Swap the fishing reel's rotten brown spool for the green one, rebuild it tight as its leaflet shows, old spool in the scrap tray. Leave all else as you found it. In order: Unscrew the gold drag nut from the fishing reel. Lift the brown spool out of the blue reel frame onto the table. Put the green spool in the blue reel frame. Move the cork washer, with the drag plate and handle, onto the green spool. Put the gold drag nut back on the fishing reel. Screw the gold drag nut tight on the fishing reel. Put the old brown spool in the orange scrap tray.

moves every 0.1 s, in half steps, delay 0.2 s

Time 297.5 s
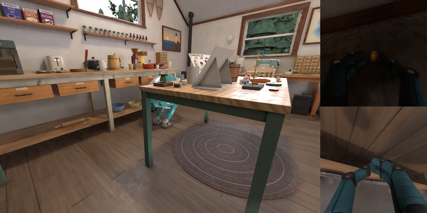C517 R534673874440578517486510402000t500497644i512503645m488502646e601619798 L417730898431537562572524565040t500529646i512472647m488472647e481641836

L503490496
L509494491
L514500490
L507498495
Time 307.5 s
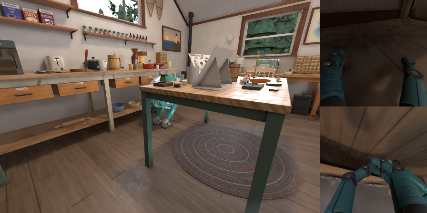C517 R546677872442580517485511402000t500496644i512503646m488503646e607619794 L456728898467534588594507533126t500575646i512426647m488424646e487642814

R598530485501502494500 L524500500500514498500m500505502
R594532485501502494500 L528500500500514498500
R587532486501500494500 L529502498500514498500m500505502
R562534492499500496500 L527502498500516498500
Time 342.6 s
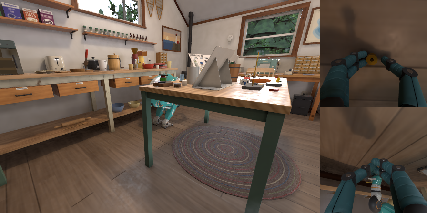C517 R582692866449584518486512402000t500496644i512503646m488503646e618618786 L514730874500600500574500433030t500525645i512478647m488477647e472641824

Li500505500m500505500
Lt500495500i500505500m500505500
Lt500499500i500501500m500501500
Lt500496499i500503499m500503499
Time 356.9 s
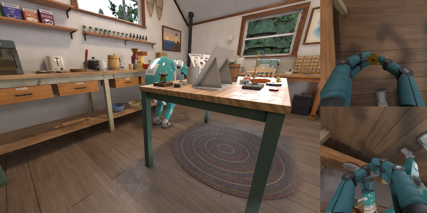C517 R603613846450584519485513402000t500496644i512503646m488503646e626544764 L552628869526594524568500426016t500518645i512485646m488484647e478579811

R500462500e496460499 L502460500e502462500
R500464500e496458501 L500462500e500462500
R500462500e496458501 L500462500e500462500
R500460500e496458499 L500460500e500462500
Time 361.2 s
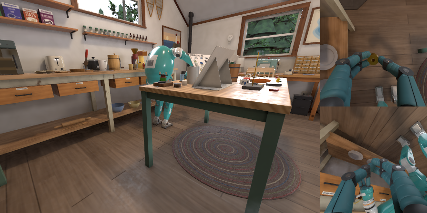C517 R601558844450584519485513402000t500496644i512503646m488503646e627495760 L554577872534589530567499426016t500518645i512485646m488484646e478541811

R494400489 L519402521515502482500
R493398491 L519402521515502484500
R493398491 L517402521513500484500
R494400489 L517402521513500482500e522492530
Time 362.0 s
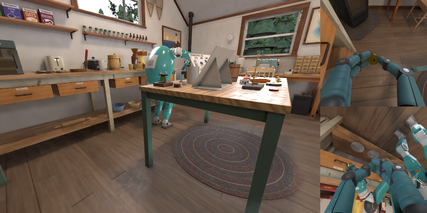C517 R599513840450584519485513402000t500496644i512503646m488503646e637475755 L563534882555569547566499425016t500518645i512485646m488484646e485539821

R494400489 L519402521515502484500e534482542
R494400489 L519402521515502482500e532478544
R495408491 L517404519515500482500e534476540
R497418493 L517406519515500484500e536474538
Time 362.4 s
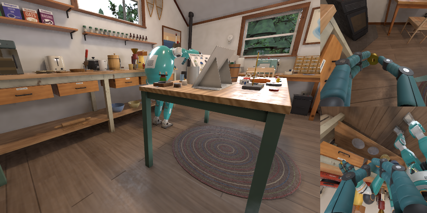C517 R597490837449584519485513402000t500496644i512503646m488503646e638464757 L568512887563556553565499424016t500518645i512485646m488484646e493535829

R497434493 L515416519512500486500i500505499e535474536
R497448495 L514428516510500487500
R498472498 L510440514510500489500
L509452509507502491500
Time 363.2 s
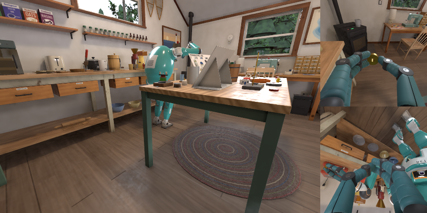C517 R596468835449584518486513402000t500496644i512503646m488503646e638453759 L574481894572534560564500423016t500518645i512485647m488484646e505526841

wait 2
B499500500
B496499500
B491499500
R498498498 B485499499
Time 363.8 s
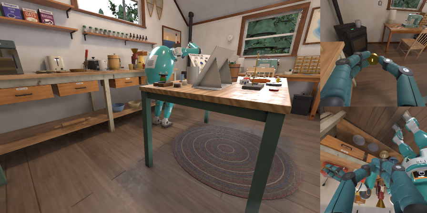C517 R596468835449584518486513402000t500496644i512503646m488503646e638453759 L574481894573534560564500423016t500518645i512485647m488484646e504527841

B480498499
B476497499
B472497499
B468497499
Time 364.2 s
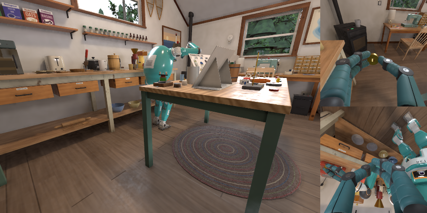C517 R592468829449584518486513402000t500496644i512503646m488503646e634453754 L570481888573534560564500423016t500518645i512485647m488484646e501527836

B463496499
B459496499
B455495498
B452495498
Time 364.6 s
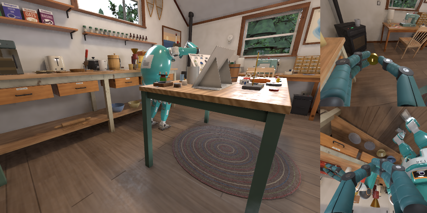C517 R583468817449584518485513402000t500496644i512503646m488503646e626453742 L562481876573534559563500423016t500518645i512485647m488484646e493527825

B448495498
B445495498
B442494498
B439493498
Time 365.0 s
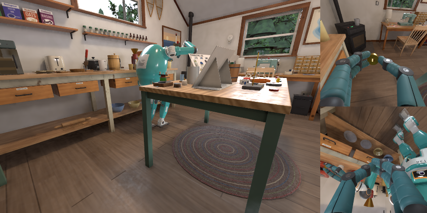C517 R570468798449584519485513402000t500496644i512503646m488503646e613453724 L549481858573534559563500422016t500518645i512485647m488484646e481527807

B436493498
B434494498
B432494497
B430493497
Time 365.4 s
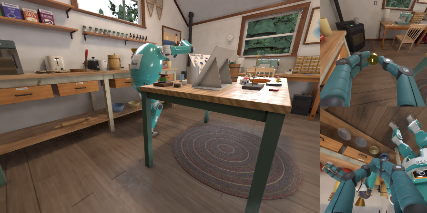C517 R554468775449584519484513402000t500496644i512503646m488503646e596453702 L533481835574534559562500422016t500518645i512485647m488484646e465527786

B429492497
B428492498
B428493498
B428493497
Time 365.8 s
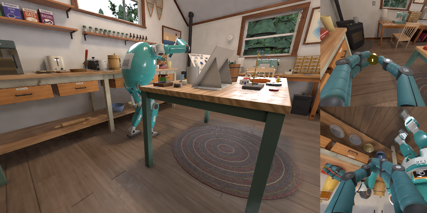C517 R535468750449584520483513402000t500496644i512503646m488503646e577453676 L515481809574534558562500421016t500518645i512485647m488484646e446527761

B427493497
B427493497
B427492498
B428492498
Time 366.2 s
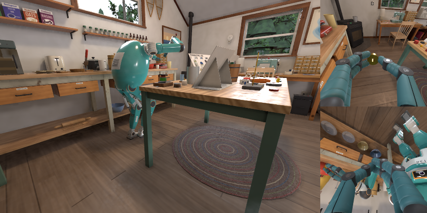C517 R516468723450584520482513402000t500496644i512503646m488503646e557453649 L496481783575534557561500421016t500518645i512485647m488484646e427527735

Li500507498m500509497 B430493497
B432493497
B434493498
B436494498
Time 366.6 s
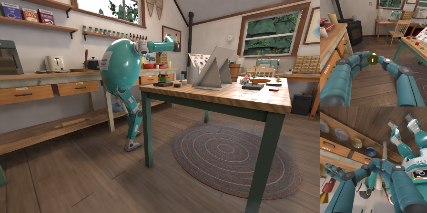C517 R496468697450584521481513403000t500496644i512503646m488503646e537453623 L477481757575534557560500420016t500518645i512485647m488484646e408527710

B438494498
B441494498
B443494498
B447495498
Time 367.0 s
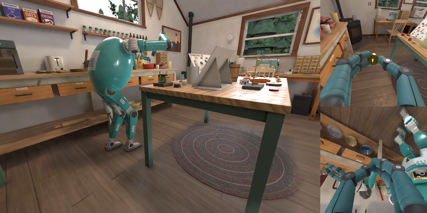C517 R477468672450584521481513403000t500496644i512503646m488503646e515453594 L458481732575534556560500420016t500518645i512485647m488484646e386527683

B451495498
B454495498
B457496498
B462496499
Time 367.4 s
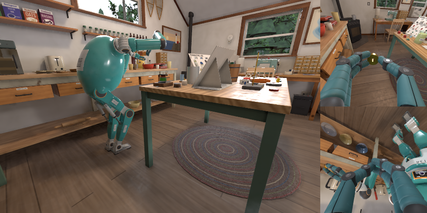C517 R465468656450584521480513403000t500496644i512503646m488503646e504453580 L446481716576534556559500420016t500518645i512485647m488484646e375527669

B466496499
B471497499
B475498499
B479498499
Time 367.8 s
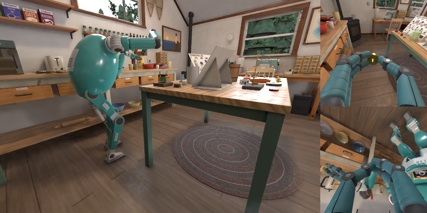C517 R454468643450584521480513403000t500496644i512503646m488503646e493453566 L436481703576534556559500419016t500518645i512485647m488484646e365527655

B484498499
B489499500
B494499500
B498499499
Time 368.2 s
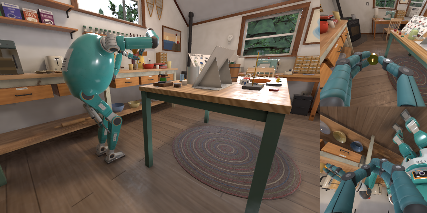C517 R449468636450584522480513403000t500496644i512503646m488503646e486453558 L431481696576534555559500419016t500518645i512485647m488484646e359527648

B499497494
B499494487
B498490479
B496486472
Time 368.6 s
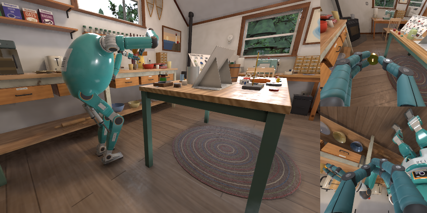C517 R450468634450584522478513403000t500496644i512503646m488503646e486453556 L433481695577534554558500418016t500518645i512485647m488484646e359527646

B495483465
B494480458
B493477452
B493474446
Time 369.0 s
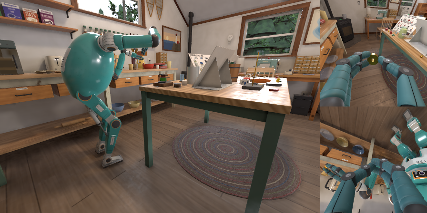C517 R460468619453584527469513406000t500496644i512503646m488503646e488453540 L448481681582534547550500413016t500518645i512485647m488484646e369527641

B492471440
B491469436
B490468432
B490466429
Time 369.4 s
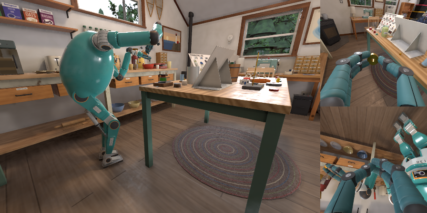C517 R474468588458584534454513412000t500496644i512503646m488503646e488453507 L473481651588534532534500406016t500518645i512485647m488484646e387527627

B490465426
B489464423
B488463422
B489463422
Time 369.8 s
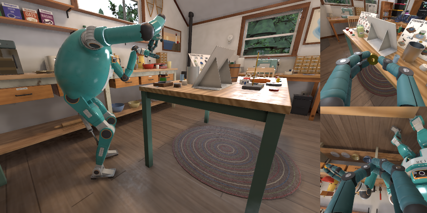C517 R484468546467584543435513425000t500496644i512503646m488503646e480453465 L497481608593534512512500401016t500518645i512485647m488484646e407527603

B489463423
B489463423
B489464425
B489465427
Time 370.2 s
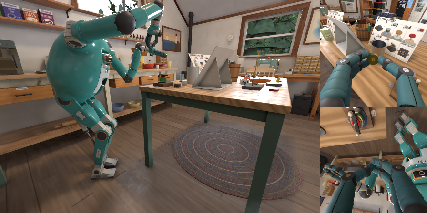C517 R484468500478584550419513443000t500496644i512503646m488503646e460453422 L512481556593534489488500401016t500518645i512485647m488484646e423527573

B490467431
B491469435
B492471439
B493473444
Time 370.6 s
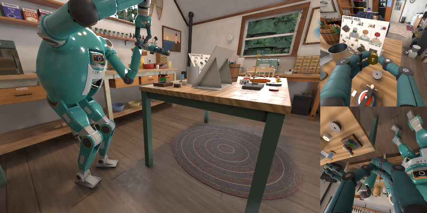C517 R473468458490584553408513462000t500496644i512503646m488503646e433453387 L513481507589534469467500406016t500518645i512485647m488484646e431527543

B493476450
B494479456
B495482462
B496486469
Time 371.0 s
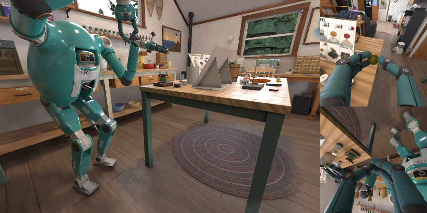C517 R460468428499584554403513478000t500496644i512503646m488503646e407453364 L507481470582534454451500413016t500518645i512485647m488484646e432527518

B497489477
B499492484
B500496492
hold
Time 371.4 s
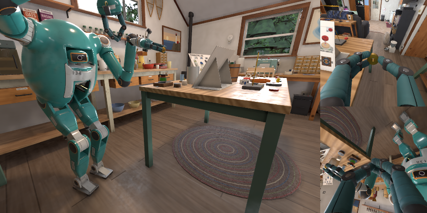C517 R451468414503584554402513486000t500496644i512503646m488503646e391453354 L502481452578534447444500417016t500518645i512485647m488484646e431527505

hold
hold
hold
hold
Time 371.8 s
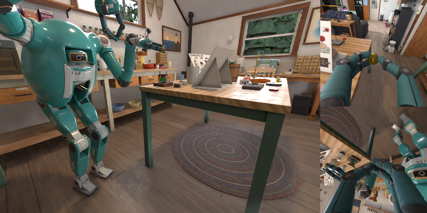C517 R451468413504584554402513487000t500496644i512503646m488503646e389453352 L502481450577534447443500418016t500518645i512485647m488484646e431527503

hold
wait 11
Li500508497m500508497
hold
hold
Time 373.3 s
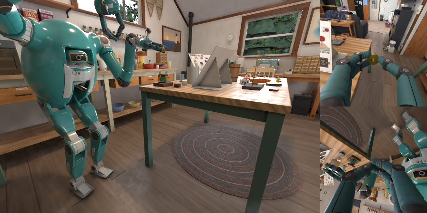C517 R450468413504584554402513487000t500496644i512503646m488503646e389453352 L501481450577534447443500418016t500518645i512485647m488484646e431527503

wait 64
Lm500507498
hold
hold
L502498502
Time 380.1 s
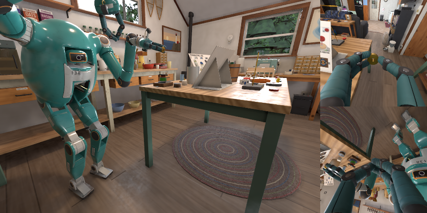C517 R450468413504584554402513487000t500496644i512503646m488503646e389453352 L501481450577534447443500418016t500518645i512485647m488484647e431527503

L509494509502496500500
L517488519502492502500e510488485
L524482530501488504500e514482474
L528476539503484507500e521474471
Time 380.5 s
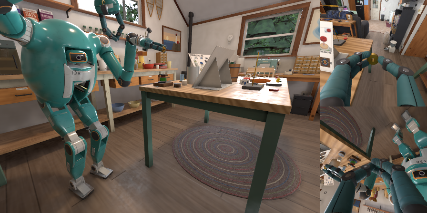C517 R450468413504584554402513487000t500496644i512503646m488503646e389453352 L503480452578535448445500417016t500518645i512485647m488484647e432526503

L534472552505480507500e527466468
L540468565507476509500e532460463
L542468578506472513500e535452459
L542466592506468515500e537444457
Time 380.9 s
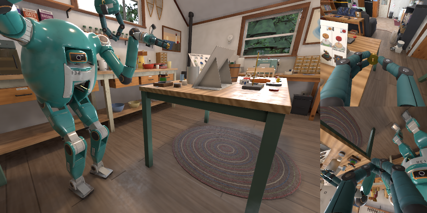C517 R450468413504584554402513487000t500496644i512503646m488503646e388453352 L510475462582540460456500410016t500518645i512485647m488484647e436521496

L540470608507464519500e539438460
L533478623506460523500e539430462
L521490633506460527500e534428463
L507510633503462531500e528432466
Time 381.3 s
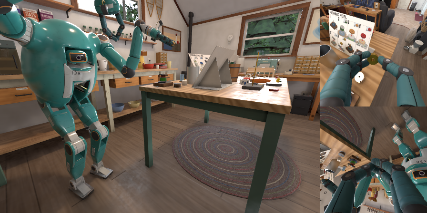C517 R450468413504584554402513487000t500496644i512503646m488503646e389453352 L519468484584552482479501402016t500518645i512485647m488484647e444509487

L494526627503464535500e523436471
L482536613502472537500e520436475
L479542596500484538500e519434481
L481542582500496538500e522428487
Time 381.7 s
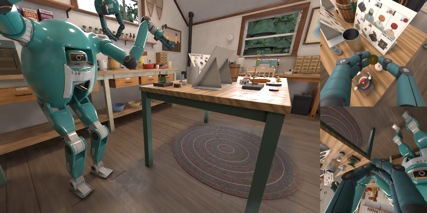C517 R450468413504584554402513487000t500496644i512503646m488503646e389453352 L519471513570571504505500400016t500518645i512485647m488484647e451493480

L483538568500508536500e525424494
L483540554500520536500e526420500
L482538540502532537500e522422503
L478538523505540535500e514428502
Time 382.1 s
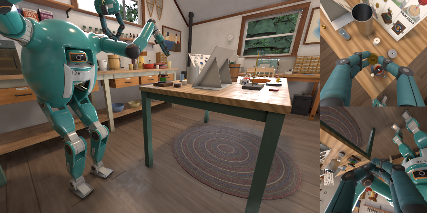C517 R450468413504584554402513487000t500496644i512503646m488503646e388453352 L515481529548588502503501400016t500518645i512485647m488484647e456478477

L479536507507546533500e505438495
L479532493510548528500e498448489
L478526482510550524500e491456482
L479522476511550522500e485462477
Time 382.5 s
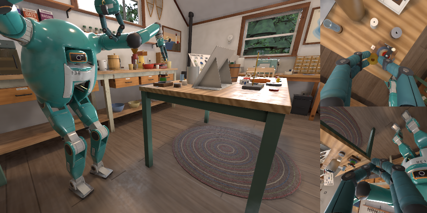C517 R450468413504584554402513487000t500496644i512503646m488503646e389453352 L509489533523597493472500404016t500518645i512485647m488484647e459462477

L482516473511548518500e482466475
L484510471510544514500e478470474
L486508473510538512500e478476474
L490504476509532507500t500493498i500506498m500505499e481480479
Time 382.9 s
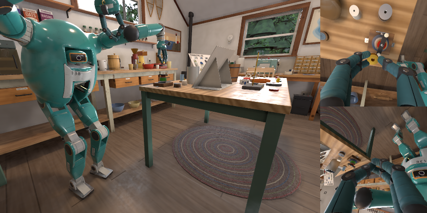C517 R450468413504584554402513487000t500496644i512503646m488503646e389453352 L505494527506600495438500421016t500518645i512485647m488484647e456453473

L493502481505524505500e484486483
L496498489504514503500i500506497e489488490
L497502495502506502500m500505498e495496495
hold
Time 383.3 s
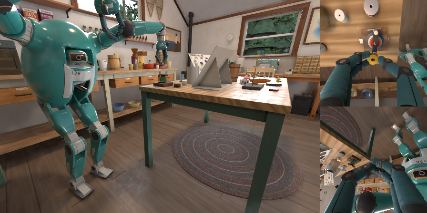C517 R450468413504584554402513487000t500496644i512503646m488503646e388453352 L502495522501600499423500437016t500518645i512485647m488484647e452448468

hold
L500500500500500500500
hold
hold
hold
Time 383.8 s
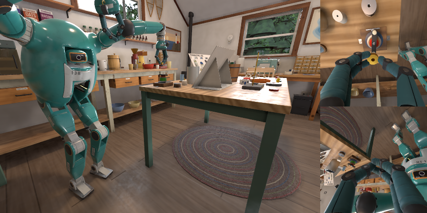C517 R450468413504584554402513487000t500496644i512503646m488503646e388453352 L502495522500600500421500438016t500518645i512485646m488484647e451448468

hold
hold
hold
hold
hold
hold
hold
hold
hold
hold
hold
hold
Li500505498
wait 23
Lt500492497i500505499
hold
hold
hold
hold
hold
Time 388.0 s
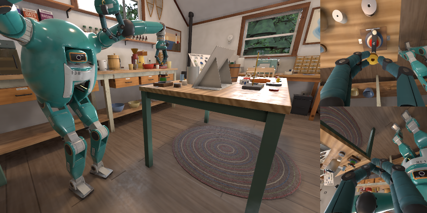C517 R450468413504584554402513487000t500496644i512503646m488503646e388453352 L502495522500600500421500438016t500517645i512484647m488484647e451448468

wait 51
L500514498
L502530498
L503538496
L503540496
